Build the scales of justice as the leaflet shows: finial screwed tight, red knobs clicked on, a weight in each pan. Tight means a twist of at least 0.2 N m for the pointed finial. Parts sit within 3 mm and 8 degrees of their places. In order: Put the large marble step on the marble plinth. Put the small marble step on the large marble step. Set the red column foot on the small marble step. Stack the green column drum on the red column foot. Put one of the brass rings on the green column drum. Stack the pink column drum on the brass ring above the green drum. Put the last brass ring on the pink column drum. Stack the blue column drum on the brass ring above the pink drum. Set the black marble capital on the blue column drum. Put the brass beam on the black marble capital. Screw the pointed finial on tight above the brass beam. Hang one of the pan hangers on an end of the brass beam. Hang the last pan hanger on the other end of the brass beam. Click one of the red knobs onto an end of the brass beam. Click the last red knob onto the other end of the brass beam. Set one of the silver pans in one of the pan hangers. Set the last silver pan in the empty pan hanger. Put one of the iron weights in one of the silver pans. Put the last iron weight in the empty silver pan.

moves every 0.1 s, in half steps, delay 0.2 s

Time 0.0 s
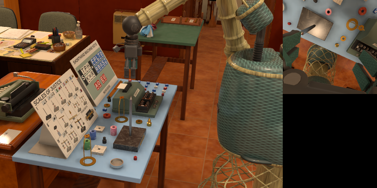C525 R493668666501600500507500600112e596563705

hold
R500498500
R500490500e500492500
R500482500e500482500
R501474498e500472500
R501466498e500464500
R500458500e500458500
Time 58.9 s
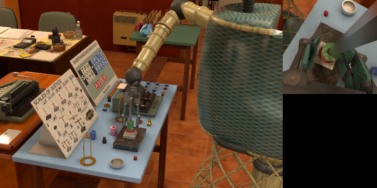C525 R495725644497581441400501506050e557611757

R501478538
R491468561
R473468572
R447476570e529510512
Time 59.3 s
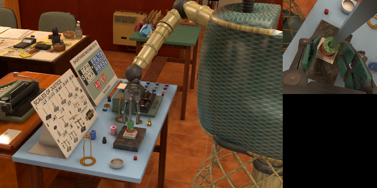C525 R495722650497581441400501506050e561610758

R421486558e500518500
R409496554
R407500557
R415498569
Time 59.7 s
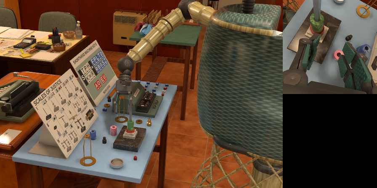C525 R479718666497580441400501506050e566612761

R427500577
R438500586
R446500592
R452502597
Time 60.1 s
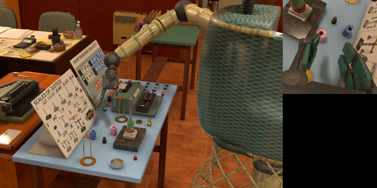C525 R465717680498580440400501506050e563614759

R458504599e503526500
R467512600
R477522603
R491532601
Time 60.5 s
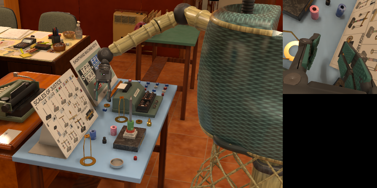C525 R455718702497580440400501506050e562618759

R505540599
R517546593
R524550588500500500500e515538504
R523546575
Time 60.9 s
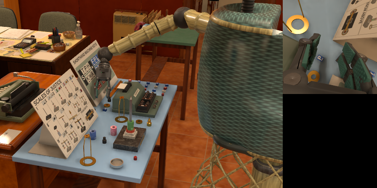C525 R456726726497580440400501506050e563625759

R519536557
R512520534
R506510515
hold
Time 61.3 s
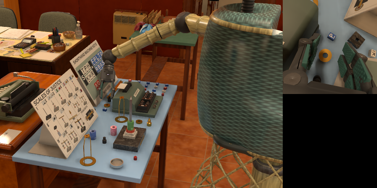C525 R460734739497579439400501506050e565630759

hold
hold
R498518489
R498536479
R497540478
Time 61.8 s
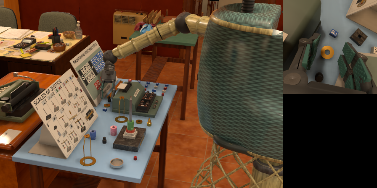C525 R460735740497580440400501506050e565630759

R499530484
R500516490
R501504496
hold
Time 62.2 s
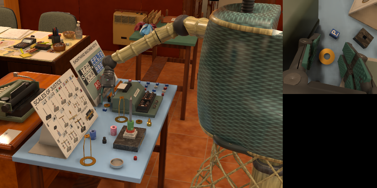C525 R460742736498580440400501506050e563634758

hold
R498498499500500500476
hold
hold
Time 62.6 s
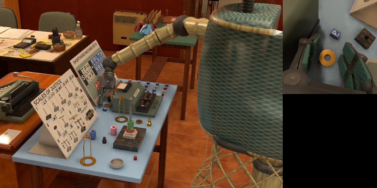C525 R460743735498580440400501506050e563634758

hold
R501496498
R501470498
R500440500500500500493e523470512
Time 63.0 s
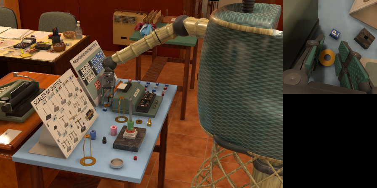C525 R460743735497580440400501506032e563634757

R501412498500500500504
R503400492500498500500
R510402470500488500500
R520414450500478500500
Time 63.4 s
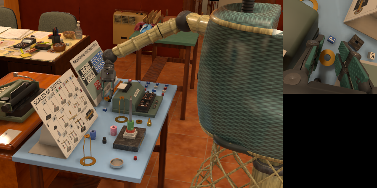C525 R460729735497580440400501506032e566628760

R526428432498470499500e505468504
R531438423500464497500
R531448418500460497500
R531448416498460499500
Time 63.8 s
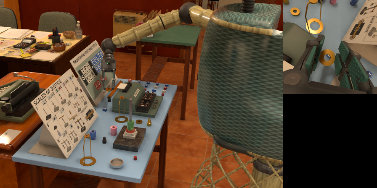C525 R464712724507580441401501489032e570618762

R533450412498462499500
R532450414498462499500e477480490
R534452415498460499500
R534452415498460499500
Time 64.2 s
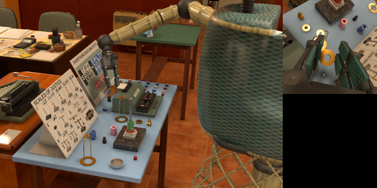C525 R471701706523580445407501462032e567611761

R532450414500462497500
R532450414500462497500
R532450414500462500500e461476478
R534452415498462499500e460482477
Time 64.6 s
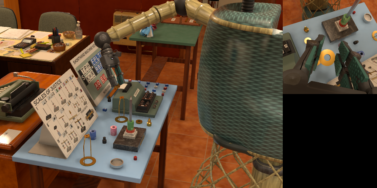C525 R478689687540580455424501435032e559604757

R533450417498462499500
R533452417498462499500
R535460411498462499500
R536468409500466500500e448482463
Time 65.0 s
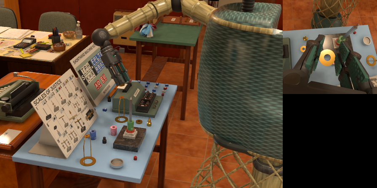C525 R484679671550580466442501418032e553600754

R537488410500478500500e456494469
R539508414e465506476
R533520432
R523522452
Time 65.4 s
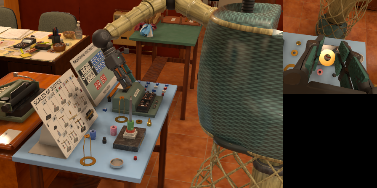C525 R491675652555580477460501408032e543596747

R512514474
hold
hold
hold
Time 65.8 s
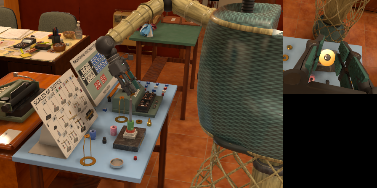C525 R496678643556580477460501408032e538597744

R500502500
R500508500
R500510500
R500510500499500502500
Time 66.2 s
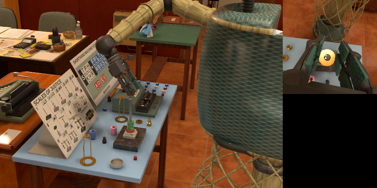C525 R496679643556580476460501408032e538598744

R500512500
R502512501
R500510500
R500510500
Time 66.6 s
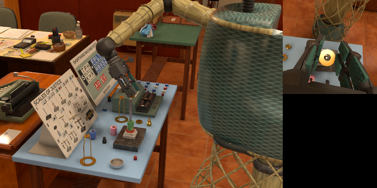C525 R496682644555580476460500408032e538599744

R501510498
hold
hold
hold
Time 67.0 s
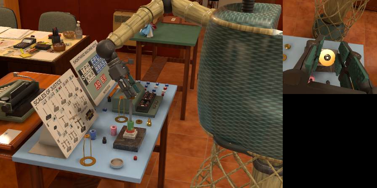C525 R496684644555580476460500408032e538600744

R500512500
R500526500
R498542499e492526497
R500554500e491536496
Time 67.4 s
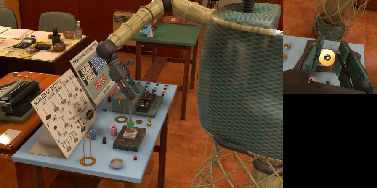C525 R496685644555580476460500408033e538600744

R501566498e489540494
R501572498e489542494
R501576498
R500576500
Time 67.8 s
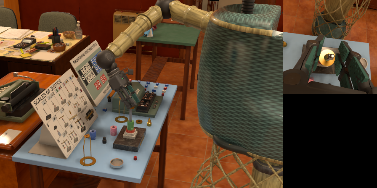C525 R496700644555580476460500408032e535609743

R500564500
R500544500
R501522498
R501506498
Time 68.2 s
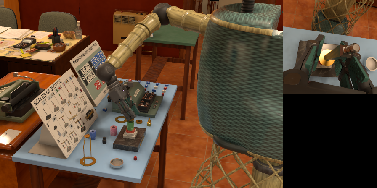C525 R496713644555580476460500408032e533615741

hold
hold
R500500500500500500515
R500500500500500500513e503506502
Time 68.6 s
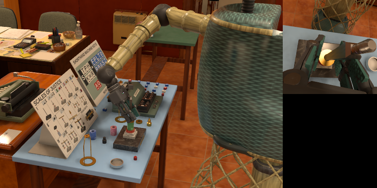C525 R496715644555580476460500408032e533616741

Re503508502
hold
R489494504
R468478513
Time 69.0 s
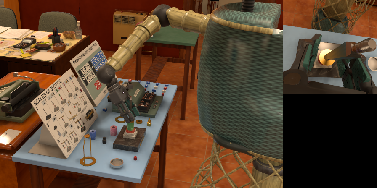C525 R496715644555580476460500408046e533617741

R445474523500498500500
R430478533500494500500e481490486
R428500539501490498500
R434532541501488498500
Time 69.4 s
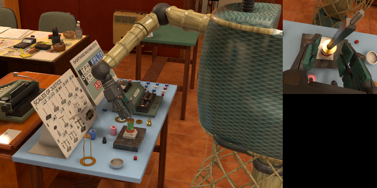C525 R488711648555580476461500408046e532615740

R443558539501486498500e467540468
R452574537501484498500
R463572530502484501500
R473558522502488501500
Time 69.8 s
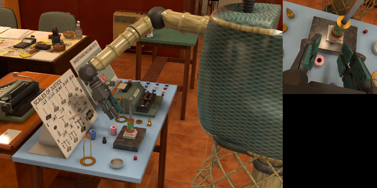C525 R474718657559579482469501405046e526619735

R482534514502494501500
R494514505
R500504500
hold
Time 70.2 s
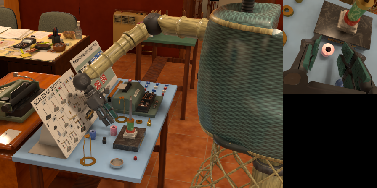C525 R469728661560579486476501403046e521625729

hold
R504518498e503514502
R510536497e501526498
R515550496e501530496
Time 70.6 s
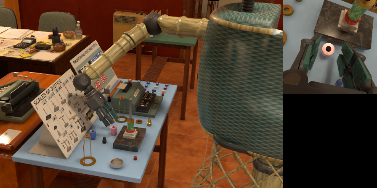C525 R469729661560579486476501403046e521625729

R512548497e501524496
R514544495e499526494
R508530496e501520496
R504516498
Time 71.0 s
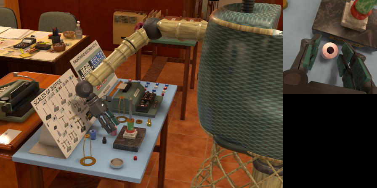C525 R472739660560579486476501403046e521631728

hold
hold
hold
hold
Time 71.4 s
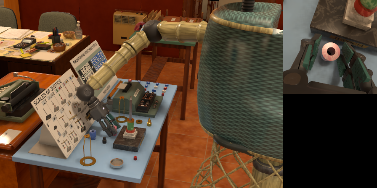C525 R473742660560579486476501403046e521634727

R500498500500500500477
hold
hold
hold
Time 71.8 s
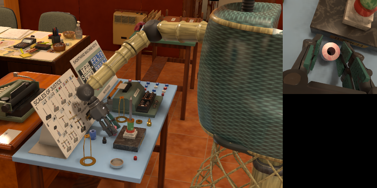C525 R473742660560579486476501403033e521634727

R500496500
R501470498
R502440497500502500500
R504412495500504500500e515452524
R506396495500506500500e520446530
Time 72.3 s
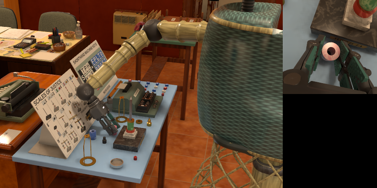C525 R473740660560579486476501403031e521632728

R509392492500508500500e521442528
R510390493500508497500
R509386492500506497500
R510392490500506497500e520442517
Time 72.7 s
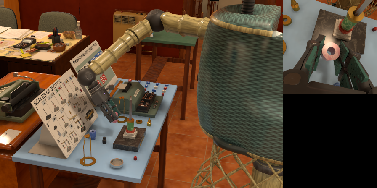C525 R474720659558580484472501404031e525620734

R510390490498508499500e524446518
R514394491498508499500e527450520
R525402484500506497500e524450515
R535416474500506497500e522458514
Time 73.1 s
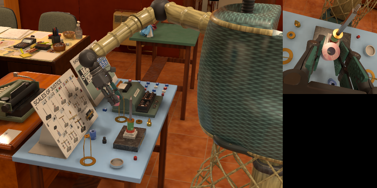C525 R476696657557580481467501406031e530607738

R552452461501506498500
R562478454500506500500
R560496460498504499500
R546498469498504499500
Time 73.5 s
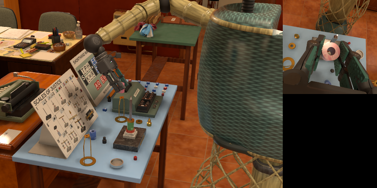C525 R484679652556580478463501407031e535598741

R524500481e505504504
R509500492e504510505
Re502508504
hold
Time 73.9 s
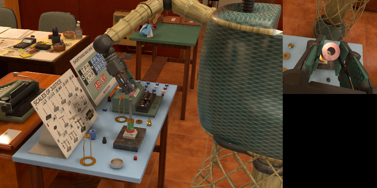C525 R493678645556580477460501408031e538596743

hold
hold
R498502499
R500506500
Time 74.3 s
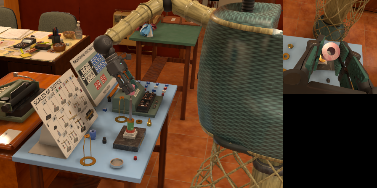C525 R494678645556579476460501408031e538597743

R501510498
R501512498
R501512498
R501510498
